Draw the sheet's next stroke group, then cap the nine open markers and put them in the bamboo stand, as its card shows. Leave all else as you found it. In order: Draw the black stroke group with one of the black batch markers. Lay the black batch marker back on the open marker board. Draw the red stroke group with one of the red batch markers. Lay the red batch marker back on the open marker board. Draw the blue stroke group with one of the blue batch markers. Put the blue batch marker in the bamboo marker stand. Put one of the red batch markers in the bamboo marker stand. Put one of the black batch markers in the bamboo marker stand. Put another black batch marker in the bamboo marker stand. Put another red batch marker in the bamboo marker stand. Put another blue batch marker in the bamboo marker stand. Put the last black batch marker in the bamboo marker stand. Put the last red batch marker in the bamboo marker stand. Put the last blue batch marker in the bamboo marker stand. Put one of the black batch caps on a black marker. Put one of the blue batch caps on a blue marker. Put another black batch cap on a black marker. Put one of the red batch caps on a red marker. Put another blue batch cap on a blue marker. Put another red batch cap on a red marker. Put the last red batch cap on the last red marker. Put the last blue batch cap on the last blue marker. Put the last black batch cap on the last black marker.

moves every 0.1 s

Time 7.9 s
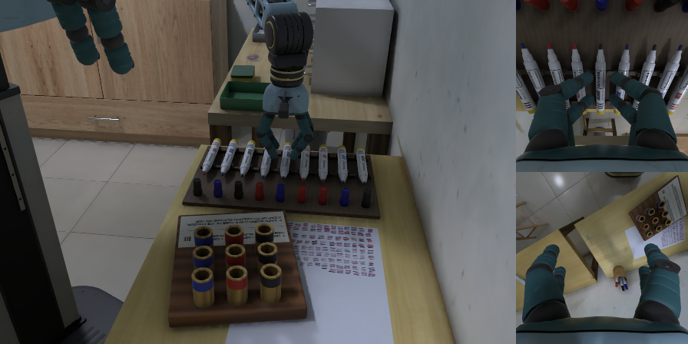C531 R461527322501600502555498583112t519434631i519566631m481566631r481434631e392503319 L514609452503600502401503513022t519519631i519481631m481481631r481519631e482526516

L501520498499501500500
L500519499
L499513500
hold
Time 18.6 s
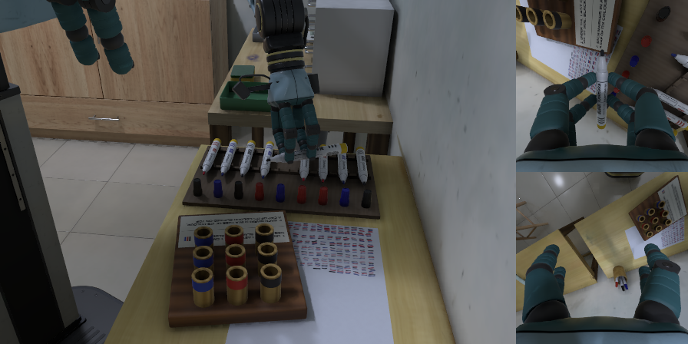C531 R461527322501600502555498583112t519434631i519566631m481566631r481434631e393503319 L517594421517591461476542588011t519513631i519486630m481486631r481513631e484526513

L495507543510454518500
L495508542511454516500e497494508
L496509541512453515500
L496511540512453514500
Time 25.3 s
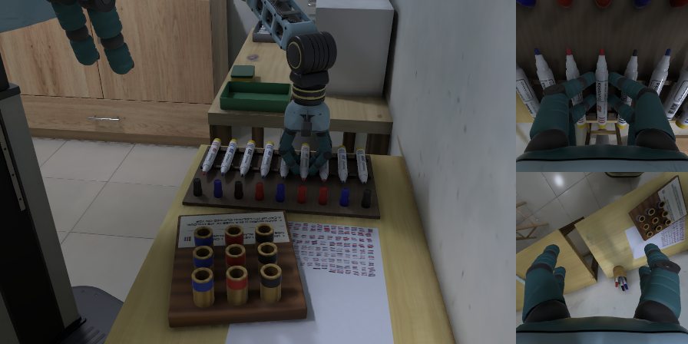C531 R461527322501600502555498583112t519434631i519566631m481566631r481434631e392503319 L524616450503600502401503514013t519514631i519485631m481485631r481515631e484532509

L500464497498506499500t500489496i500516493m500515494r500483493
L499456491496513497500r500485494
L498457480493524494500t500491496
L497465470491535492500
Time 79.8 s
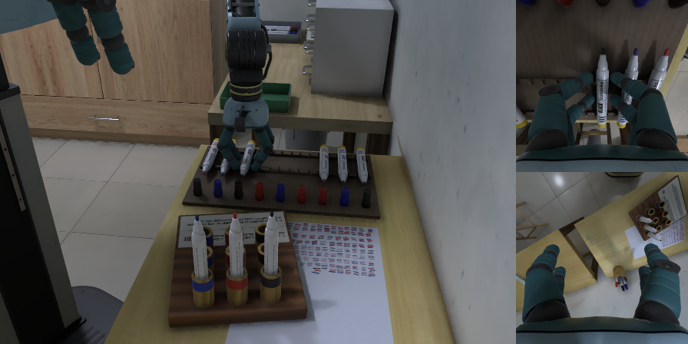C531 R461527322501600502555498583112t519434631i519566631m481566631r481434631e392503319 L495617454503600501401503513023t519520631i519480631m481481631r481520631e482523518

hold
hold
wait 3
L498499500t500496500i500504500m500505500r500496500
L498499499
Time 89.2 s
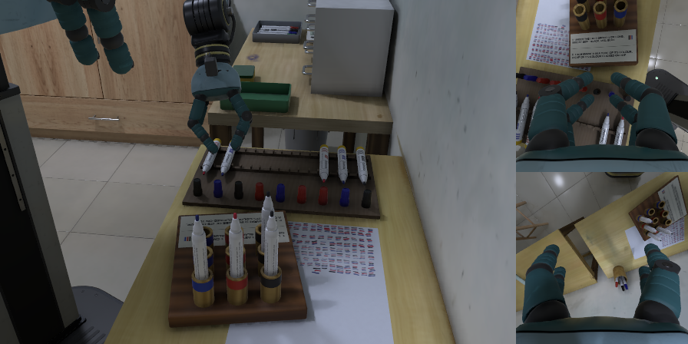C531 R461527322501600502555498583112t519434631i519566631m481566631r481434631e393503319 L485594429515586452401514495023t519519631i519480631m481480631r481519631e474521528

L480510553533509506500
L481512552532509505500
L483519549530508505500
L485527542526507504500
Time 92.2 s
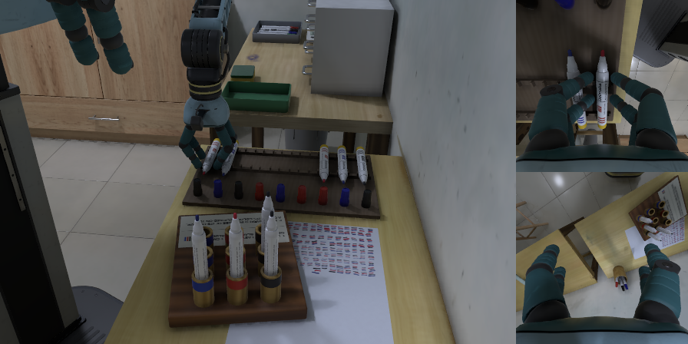C531 R461527322501600502555498583112t519434631i519566631m481566631r481434631e393503319 L477616455503600502401503514022t519519631i519481631m481481631r481519631e475528524

L499501501
Li500505499m500504500r500496500
Lt500496500i500506500m500505500r500496500
Lt500501500i500503500m500505500r500496500
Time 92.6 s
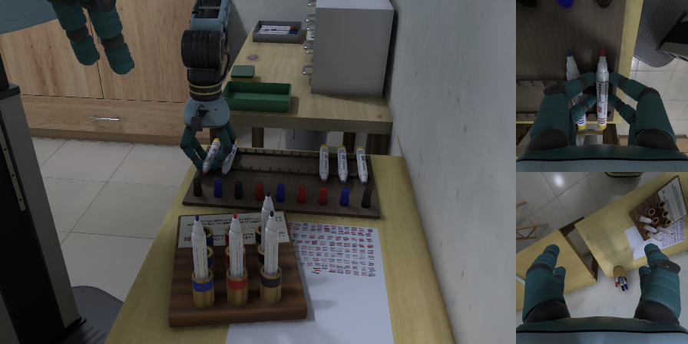C531 R461527322501600502555498583112t519434631i519566631m481566631r481434631e393503319 L477617455503600502401503514013t519515631i519486631m481485631r481516631e475528524

L499498500t500501500i500501500m500501500r500499500
L499490500t500496499i500507497m500506498r500494498
L500479499t500491497i500512495m500511495r500488495
L501465494497499499500t500489496i500516493m500516493r500483493
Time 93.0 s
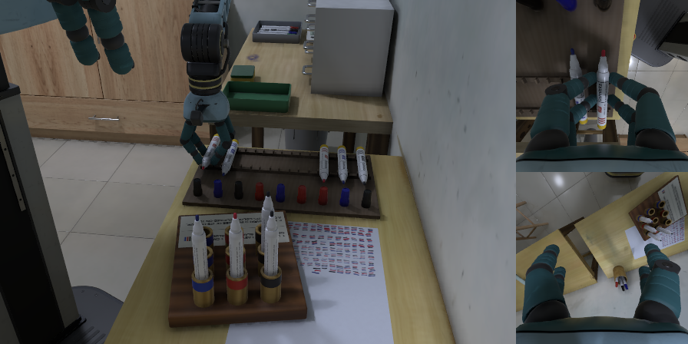C531 R461527322501600502555498583112t519434631i519566631m481566631r481434631e393503319 L477613455503600501401503514012t519515631i519487631m481487631r481515631e475527525

L503455487493499497500i500516493r500484493
L509454476486497494500m500515493
L514459466479496492500
L518467460474495490500r500485494
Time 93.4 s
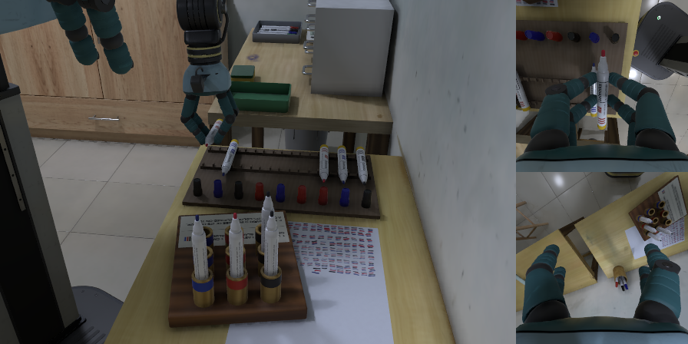C531 R461527322501600502555498583112t519434631i519566631m481566631r481434631e393503319 L480598446510598485401512509011t519514630i519487631m481487631r481514631e474521528

L518472458471495489500
L515476456470494489500
L513478455470494488500
L511480453470494488500
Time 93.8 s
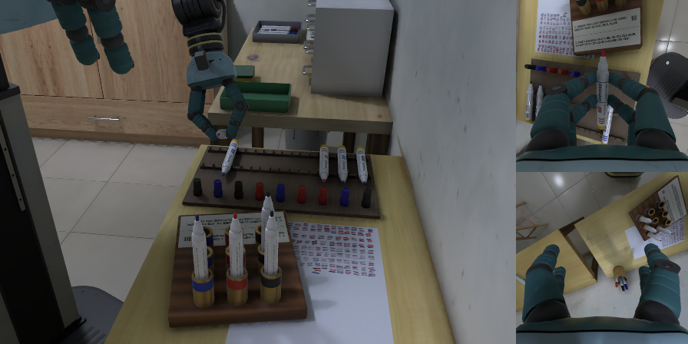C531 R461527322501600502555498583112t519434631i519566631m481566631r481434631e393503319 L486590431525586455404526496011t519514630i519487631m481487631r481514631e473519529

L509482453470495488500
L505484451470495488500e506522488
L501486449470495488500
L497487447469495488500
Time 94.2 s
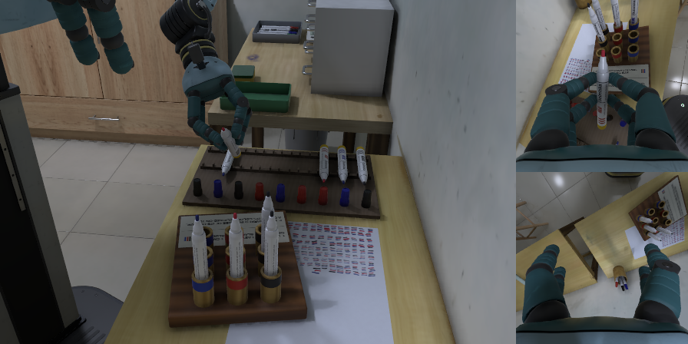C531 R461527322501600502555498583112t519434631i519566631m481566631r481434631e393503319 L489585414539563432409535480011t519514630i519487631m481487631r481514631e475526525

L494489447469495488500
L490491448469495488500
L486494449470495488500
L483497448470495489500
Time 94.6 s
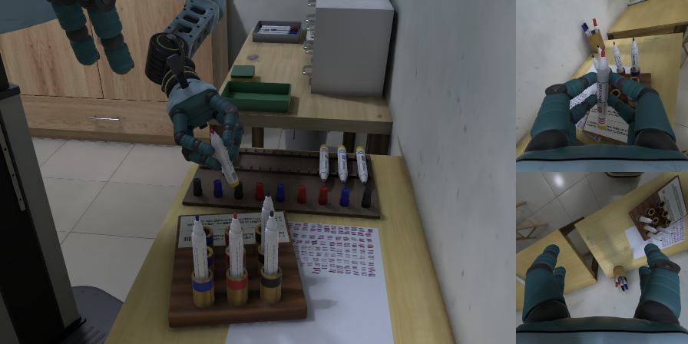C531 R461527322501600502555498583112t519434631i519566631m481566631r481434631e393503319 L487581396549531419415537462011t519514630i519487631m481487630r481514631e472545516

L484501446471495489500e454571457
L492505446476495491500e452562452
L502510448483496493500e462547450
L508511458490498496500e473530456
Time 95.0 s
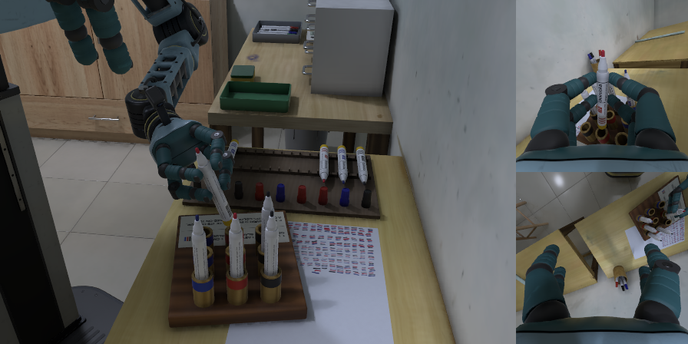C531 R461527322501600502555498583112t519434631i519566631m481566631r481434631e393503319 L486582378556504417421533449011t519514630i519487631m481487630r481514631e459565501

L509510468e478521467
L506507482e483513480
Le490507490
hold
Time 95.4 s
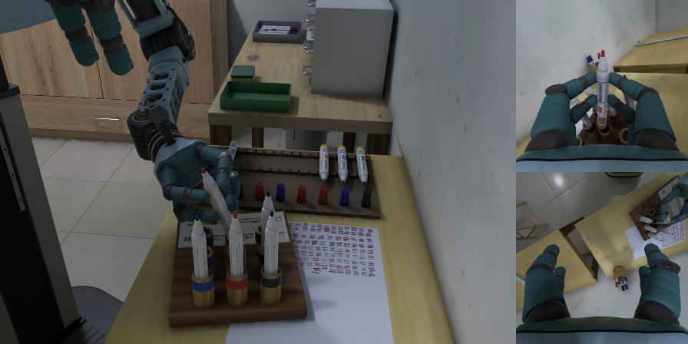C531 R461527322501600502555498583112t519434631i519566631m481566631r481434631e393503319 L488584371556501417421533448011t519514630i519487631m481487630r481514631e453571493

hold
hold
hold
L499499502500504500500e490503503
L498497503500509500500e478507506
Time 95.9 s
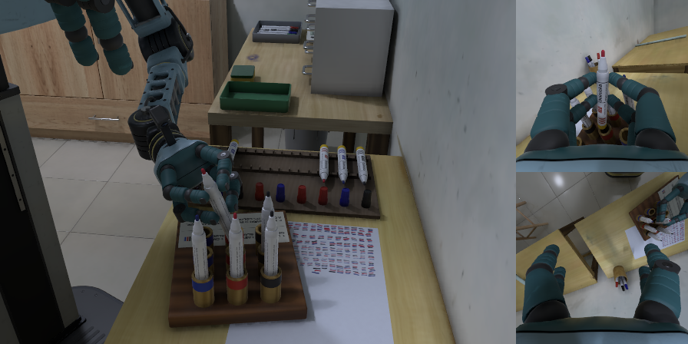C531 R461527322501600502555498583112t519434631i519566631m481566631r481434631e392503319 L488584371554501416420533450011t519514630i519487631m481487630r481514631e452571493

L498497503500512500500e464511505
L499498503500512500500e452513497
L500501503501508501500e447514488
L499505503e448510481
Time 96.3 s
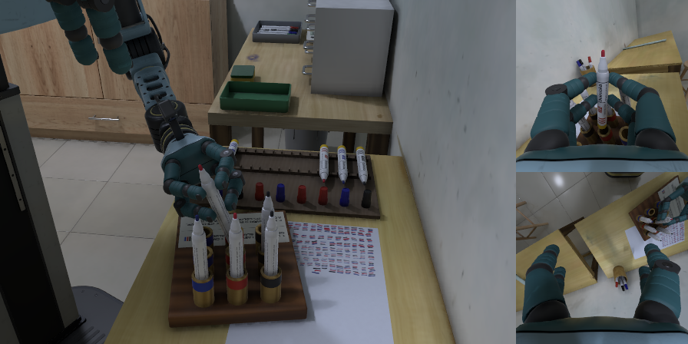C531 R461527322501600502555498583112t519434631i519566631m481566631r481434631e393503319 L487584371543502410414532460011t519514630i519487631m481487630r481514631e438575493

L499506503500501500500e454507479
L499506502e466504482
L499505501499499500500e478502486
L500504501498499503500e489501491
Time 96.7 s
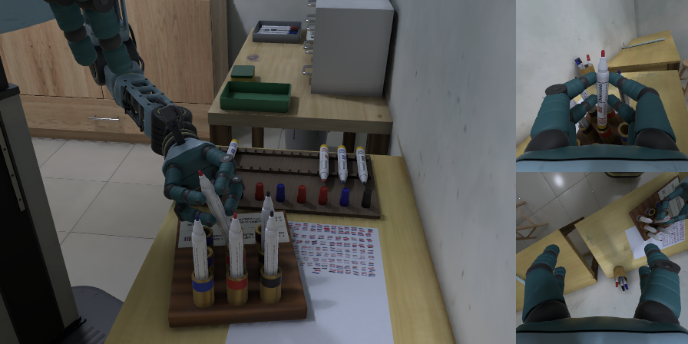C531 R461527322501600502555498583112t519434631i519566631m481566631r481434631e393503319 L487586372542501409414532460011t519514630i519487631m481487630r481514631e425577487

L501503502497499506500e496500496
L503502503497500508500e502500499
L504501503496500509500
L505500503496500510500e510500503
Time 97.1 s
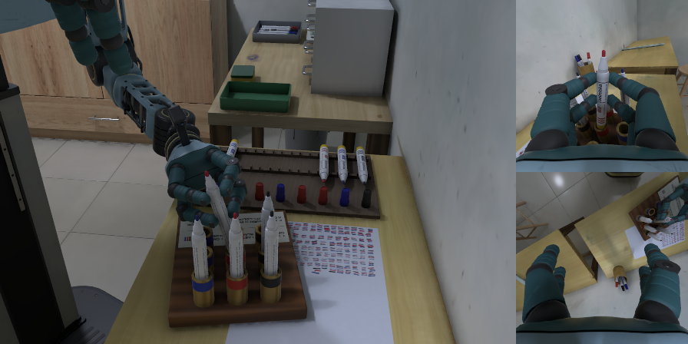C531 R461527322501600502555498583112t519434631i519566631m481566631r481434631e393503319 L488587372543502410412523459011t519514630i519487631m481487631r481514631e424577486

L505501503496500509500e512500504
L505502503497500508500m500514494e512500504
L506503503497500508500e508500501
L506502503497500508500e507500500
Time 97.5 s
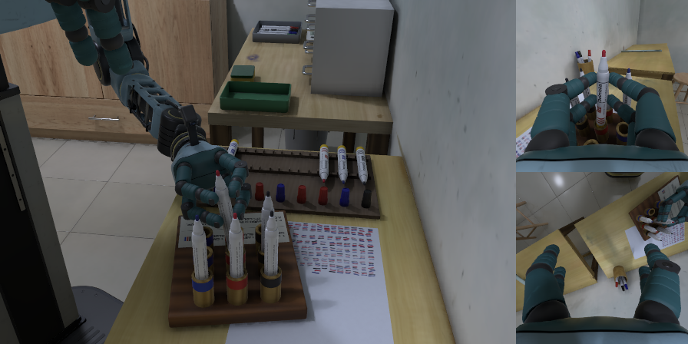C531 R461527322501600502555498583112t519434631i519566631m481566631r481434631e393503319 L490588373542503409410512458011t519514630i519487631m481486631r481514631e427577487

L505503503497500507500e506500500
L504504502497500506500e503500498
L503506502498500504500e500500497
L502506502498500504500e499500496
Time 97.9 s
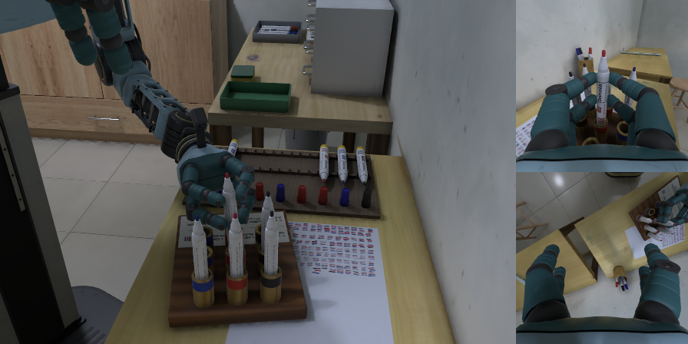C531 R461527322501600502555498583112t519434631i519566631m481566631r481434631e393503319 L492590374542503409409505458011t519514630i519487631m481486631r481514631e428577487

L502506502e499501496
L501506501499500503500e499501496
L501506501499500502500e499501496
L501506501
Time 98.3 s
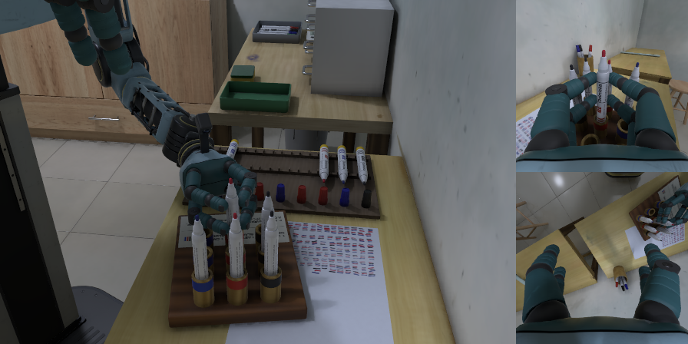C531 R461527322501600502555498583112t519434631i519566631m481566631r481434631e393503319 L492592374542503409409502458011t519514630i519487631m481486631r481514631e427577486

L500507501
L499507501
L499507501
L500507501
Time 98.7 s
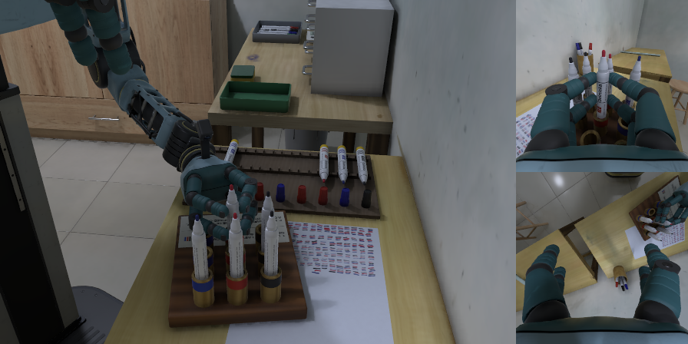C531 R461527322501600502555498583112t519434631i519566631m481566631r481434631e393503319 L493595374542503409409501458011t519514630i519487631m481486631r481514631e426577484

L500507501
L500507501
L499505501
L499503501
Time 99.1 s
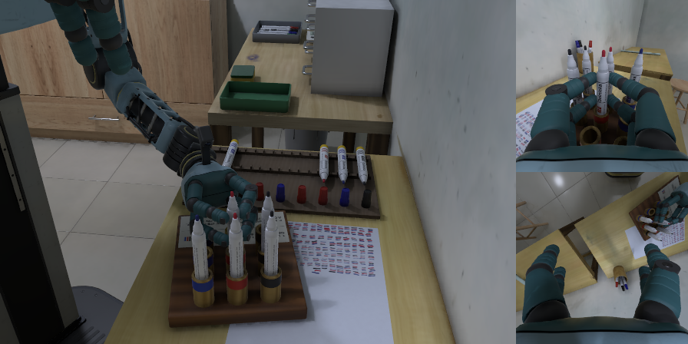C531 R461527322501600502555498583112t519434631i519566631m481566631r481434631e393503319 L493597374542503409409501458011t519514630i519487631m481486631r481514631e424577483

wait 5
L500499501
hold
hold
L500498501t500493498i500511496m500510496r500490496
Lt500498499i500503499m500503499r500497499
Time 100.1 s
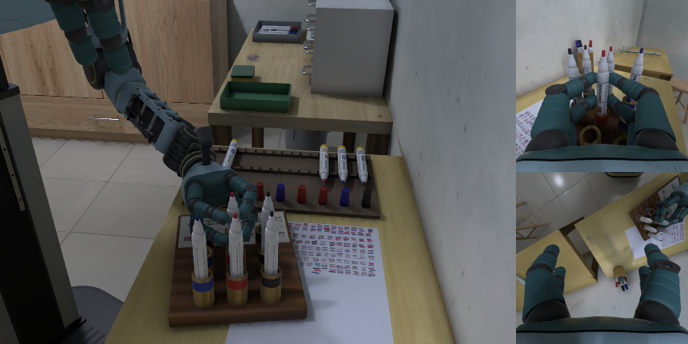C531 R461527322501600502555498583112t519434631i519566631m481566631r481434631e393503319 L493597374542503409409502458011t519515630i519487631m481486631r481514631e424577483

L499498502t500501500i500499500m500499500r500501500
L499498503t500503500i500497500m500497500r500503500
L495496511t500503500i500497500m500497500r500503500
L492494521501500500500
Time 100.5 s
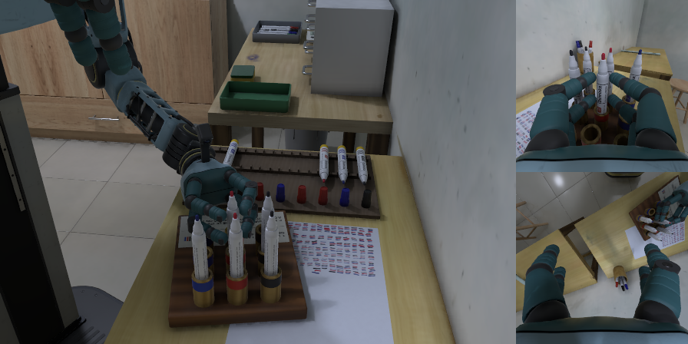C531 R461527322501600502555498583112t519434631i519566631m481566631r481434631e393503319 L492596376542503409409501458017t519518630i519484631m481483631r481517631e424577484

L490490536506502500500i500497500m500498500r500502500e524490557
L489487545512504501500t500501500i500497500m500498500r500502500
L490487548519506503500m500498500e596450589
L492492547525507504500e609428573
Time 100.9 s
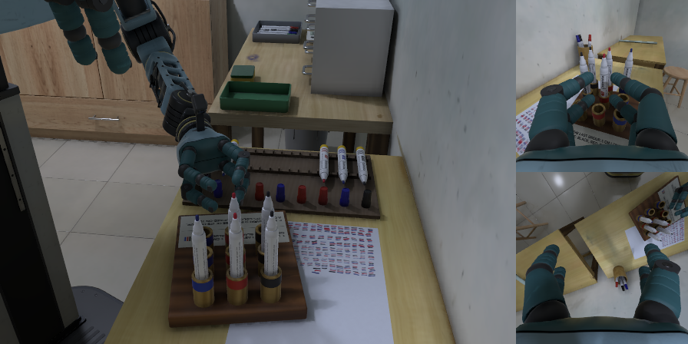C531 R461527322501600502555498583112t519434631i519566631m481566631r481434631e393503319 L488591389538516409407506463021t519519630i519481631m481481631r481519631e439570507

L496497548530508505500t500501501e603413551
L499501549533508505500e585408533
L501501550534508504500
L502500551534508504500
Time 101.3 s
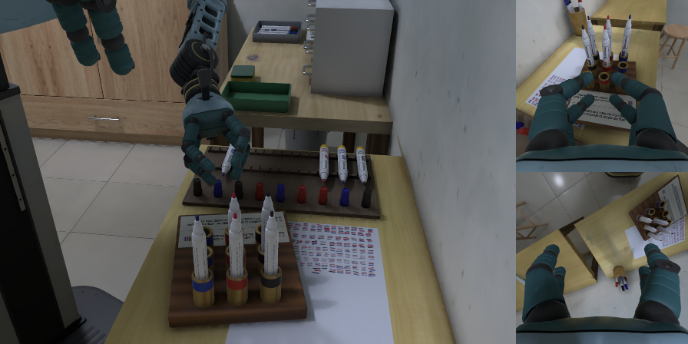C531 R461527322501600502555498583112t519434631i519566631m481566631r481434631e392503319 L487592405528550418404513474023t519520631i519481631m481481631r481519631e469542522

L501500552533508504500
L500500551533509505500
L498501550533509505500
L497503549533510506500
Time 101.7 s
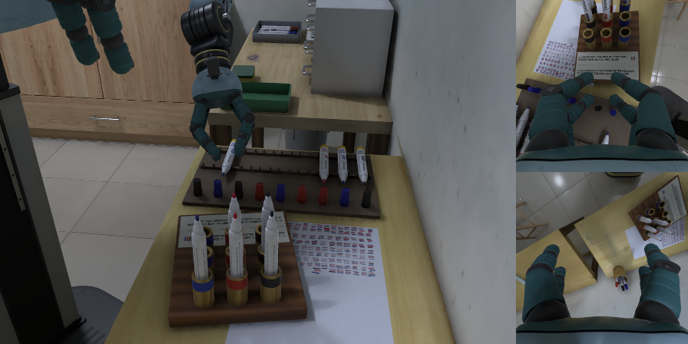C531 R461527322501600502555498583112t519434631i519566631m481566631r481434631e392503319 L488593423519578441402515488023t519520631i519481631m481481631r481519631e475523527

L496505549532510506500
L495507549532510506500
L496509550532509505500
L497512551532509505500
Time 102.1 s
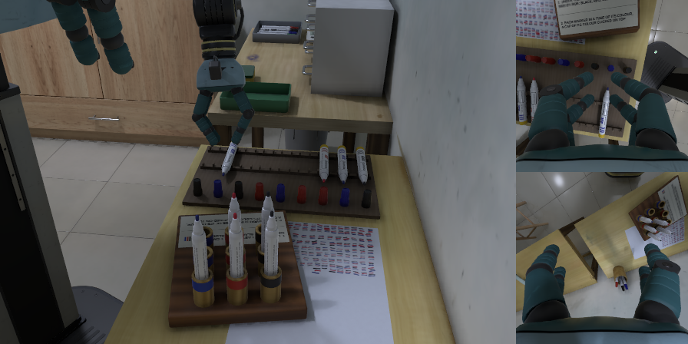C531 R461527322501600502555498583112t519434631i519566631m481566631r481434631e392503319 L486596440509595471401510503023t519520631i519481631m481481631r481519631e474518528

L498520547530508504500
L498528541527507504500
L499531528520505503500
L500529516512503501500
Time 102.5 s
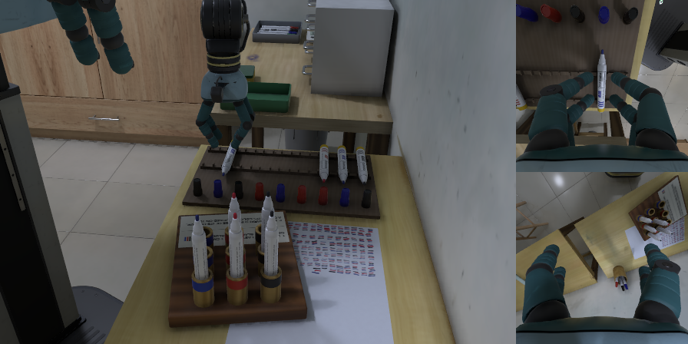C531 R461527322501600502555498583112t519434631i519566631m481566631r481434631e392503319 L486605454503600499401503513023t519520631i519481631m481481631r481519631e476521526

L500520507506502500500
hold
hold
hold
hold
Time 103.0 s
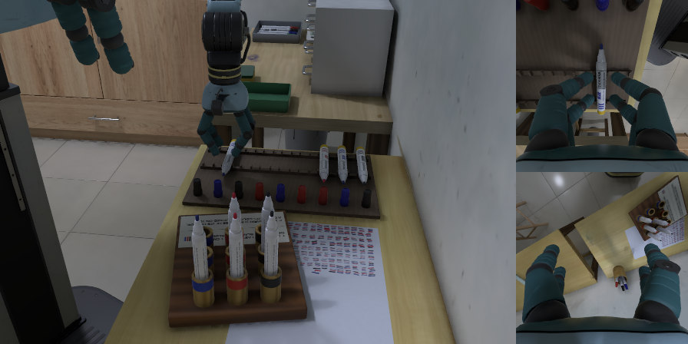C531 R461527322501600502555498583112t519434631i519566631m481566631r481434631e392503319 L486609455503600502401503514023t519520631i519481631m481481631r481519631e477523524

hold
hold
hold
L499499499
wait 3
L500507500
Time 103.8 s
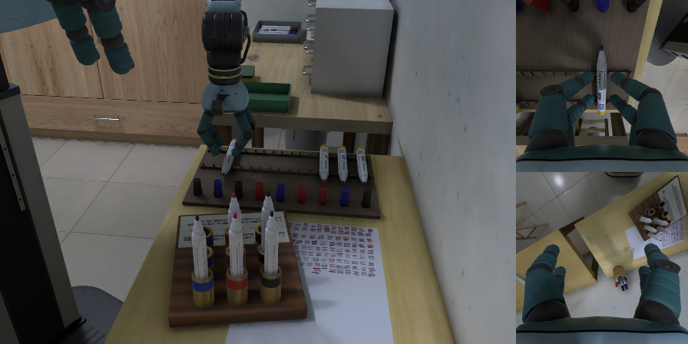C531 R461527322501600502555498583112t519434631i519566631m481566631r481434631e392503319 L486609455503600502401503514023t519520631i519481631m481481631r481519631e477523524

L500515501
L499520500
L498520500
L498513500
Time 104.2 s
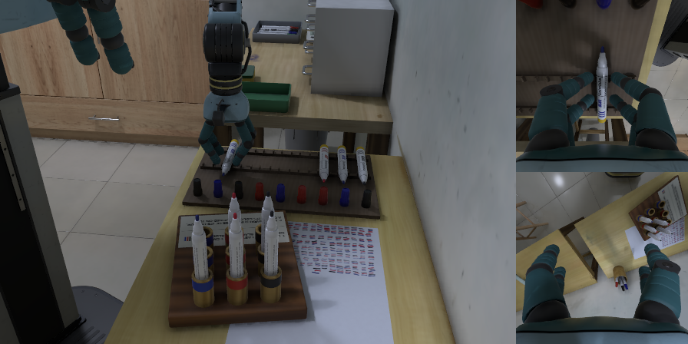C531 R461527322501600502555498583112t519434631i519566631m481566631r481434631e392503319 L486615455503600502401503514023t519520631i519481631m481481631r481519631e477526523

hold
hold
hold
L499501500t500494500i500506500m500504500r500495500
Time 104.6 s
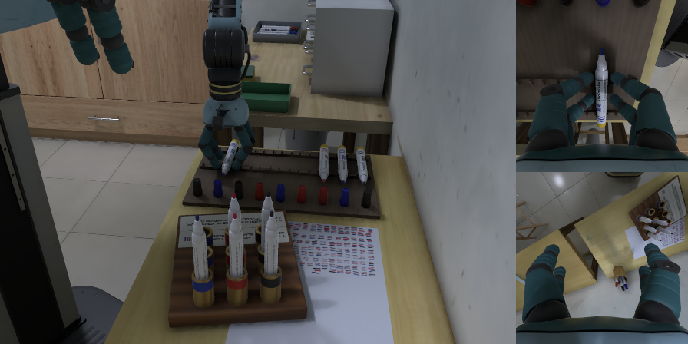C531 R461527322501600502555498583112t519434631i519566631m481566631r481434631e392503319 L486616455503600502401503514022t519519631i519481631m481481631r481519631e478527522

hold
Lt500494500m500504500
Lt500494500m500504500r500495500
Lt500499499i500501499m500504500r500495500
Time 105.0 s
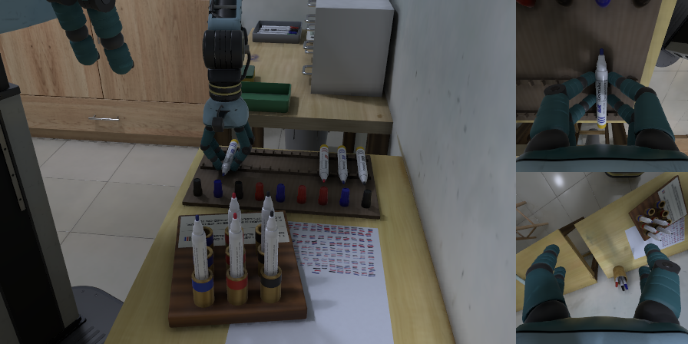C531 R461527322501600502555498583112t519434631i519566631m481566631r481434631e392503319 L486617454503600502401503514013t519514632i519484632m481484631r481515631e478527522

L499499500t500496498i500506498m500503499r500497499
L499491499t500493496i500513495m500509496r500491496
L499480498499500500500t500489495i500518492m500515493r500486493
L500465493497500499500t500489496i500519492m500516493r500485493
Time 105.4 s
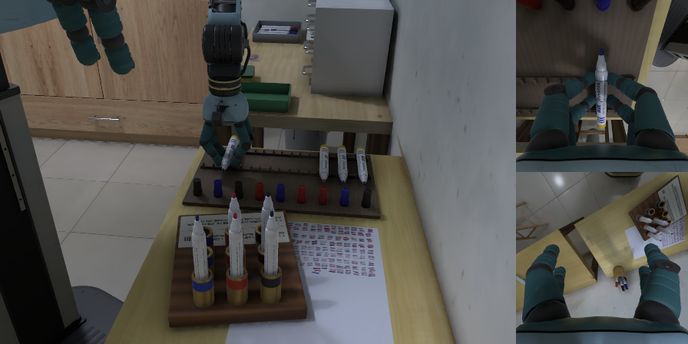C531 R461527322501600502555498583112t519434631i519566631m481566631r481434631e392503319 L486613454503600501401503514011t519513631i519485631m481485631r481513631e477526523

L502455488493499498500
L504453478486498496500
L505458469479497494500i500518493
L504466460473497492500
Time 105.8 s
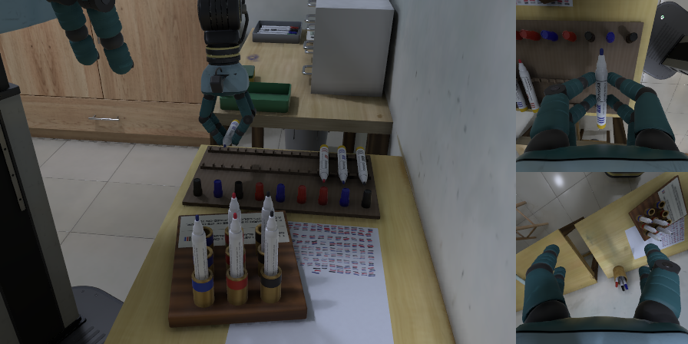C531 R461527322501600502555498583112t519434631i519566631m481566631r481434631e392503319 L487598446509598485401511510011t519513631i519486631m481486631r481513631e476520527

L503472455471497491500
L501477454469497491500
L499480453469497491500
L497482453469497491500
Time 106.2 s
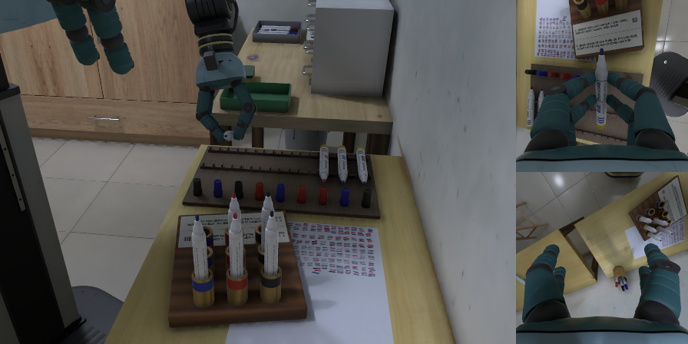C531 R461527322501600502555498583112t519434631i519566631m481566631r481434631e393503319 L489590430520586454403523501011t519513631i519486631m481486631r481513631e474519528

L494483452469497491500
L491485452469498491500e504519491
L488487452469498491500e504527487
L484489451468498491500e502537483
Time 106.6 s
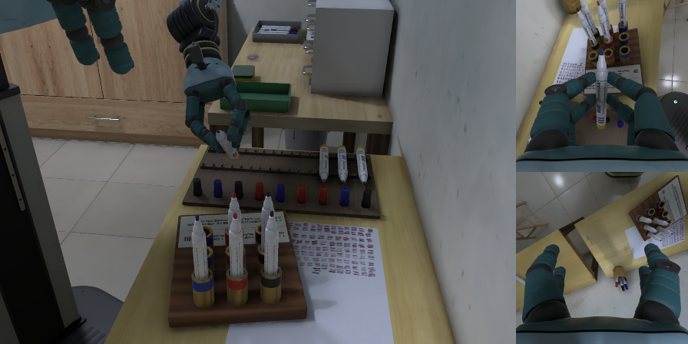C531 R461527322501600502555498583112t519434631i519566631m481566631r481434631e393503319 L487585413530563429406532488011t519513631i519486631m481486631r481513631e475524526

L481489450468497491500
L477490449468497491500
L473491447469497490500
L472495444469497490500e455582467
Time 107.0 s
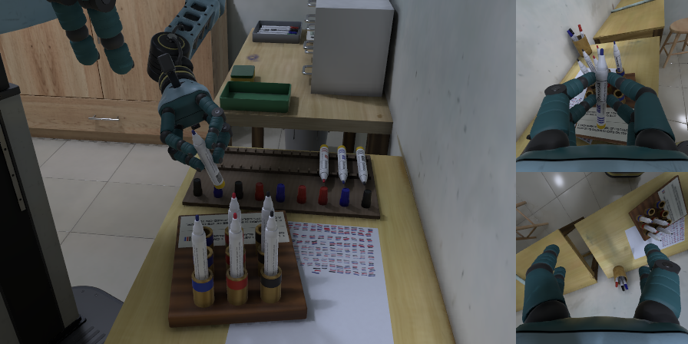C531 R461527322501600502555498583112t519434631i519566631m481566631r481434631e393503319 L480581395538531413410535473011t519513631i519486631m481486631r481513630e473542518

L474498443470497491500e434585462
L482505447476497493500e427575458
L490509453484497495500e434556456
L498512462491498497500e455535460
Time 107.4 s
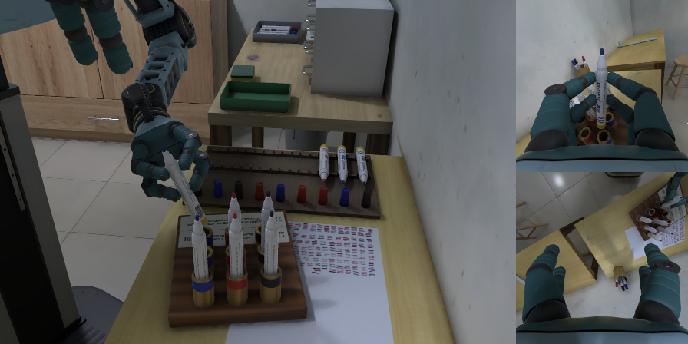C531 R461527322501600502555498583112t519434631i519566631m481566631r481434631e393503319 L475582377542504409414533462011t519513631i519486631m481486631r481513630e452567505

L502511471e473520468
L503509483e487510480
hold
hold
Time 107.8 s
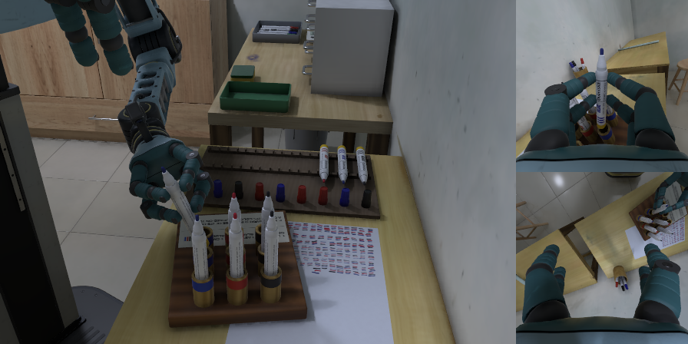C531 R461527322501600502555498583112t519434631i519566631m481566631r481434631e393503319 L476584371542501409414533461011t519513631i519486631m481486631r481513630e445572497

L499500501
hold
hold
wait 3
Le496501500
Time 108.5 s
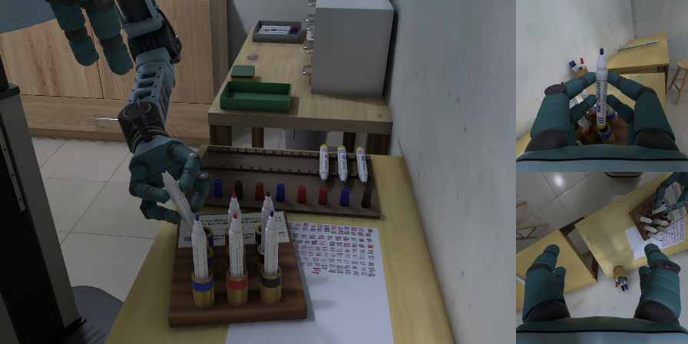C531 R461527322501600502555498583112t519434631i519566631m481566631r481434631e393503319 L476585371542501409414533461011t519513631i519486631m481486631r481513630e445573496

L500499502
hold
hold
hold
L499499500499501500500e495502498
